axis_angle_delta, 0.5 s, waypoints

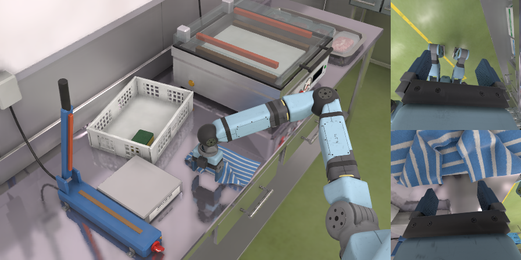R 395 -675 889, 0 0 -100, -77 64 0, 83. L 575 -14 1031, 0 0 -100, 0 -100 0, 94. Camera 609 420 2071, -11 -74 -66, -99 15 1

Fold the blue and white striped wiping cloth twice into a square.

right position: -2.4 2.6 1.7; rotation: -0.01 -0.01 1.00 10.8; gripper: 4.5
left position: 0.0 0.0 0.0
